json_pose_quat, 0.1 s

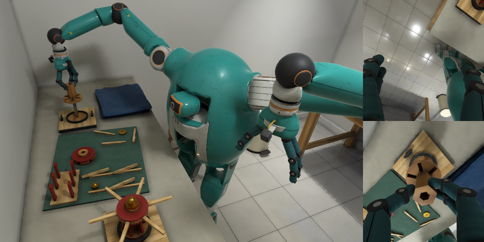R 286 -631 214, -1 0 -100, -94 -33 1, 25, tips 0 -22 145, 12 17 146, -12 24 147. L 271 368 367, 0 0 -100, 0 -100 0, 126, tips 0 75 145, 12 -74 147, -12 -74 147. Base. Camera 769 502 792, -63 -53 -57, -66 75 4
{"right": {"position": [0.286, -0.631, 0.214], "rotation": [0.002, 0.815, -0.579, -0.006], "gripper": 0.025, "thumb": [0.000, -0.022, 0.145], "index": [0.012, 0.017, 0.146], "middle": [-0.012, 0.024, 0.147]}, "left": {"position": [0.271, 0.368, 0.367], "rotation": [0.000, 1.000, 0.000, 0.001], "gripper": 0.126, "thumb": [0.000, 0.075, 0.145], "index": [0.012, -0.074, 0.147], "middle": [-0.012, -0.074, 0.147]}, "base": [0.000, 0.000, 0.000]}

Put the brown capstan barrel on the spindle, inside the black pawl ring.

{"right": {"position": [0.286, -0.631, 0.194], "gripper": 0.010, "thumb": [0.000, -0.009, 0.141], "index": [0.012, 0.008, 0.143], "middle": [-0.012, 0.011, 0.143]}}
